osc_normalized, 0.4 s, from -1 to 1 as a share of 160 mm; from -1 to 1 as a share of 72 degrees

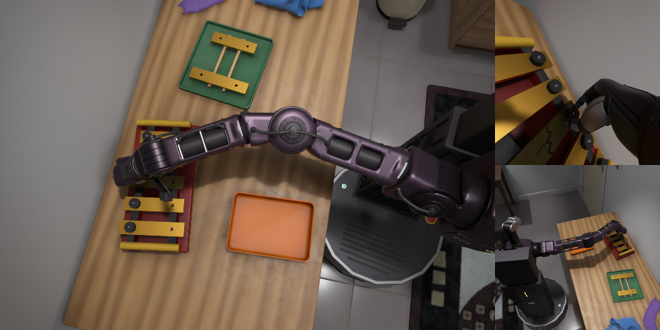R 260 -781 87, -11 -8 -99, 55 -84 1, 11, tips 13 22 104, 13 55 105, 6 36 54, -8 34 49, -18 34 44. Base. Camera 315 -458 892, -23 -10 -97, -37 93 -1

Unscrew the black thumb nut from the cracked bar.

[-0.001, 0.009, 0.005, -0.184, 0.111, 0.571, 1.00, 0.000, 0.000, 0.000, 0.000, 0.000, 0.000, 0.000, 0.006, -0.005, 0.000, 0.006, -0.003, 0.000, 0.000, 0.000, 0.000, 0.000, 0.000]
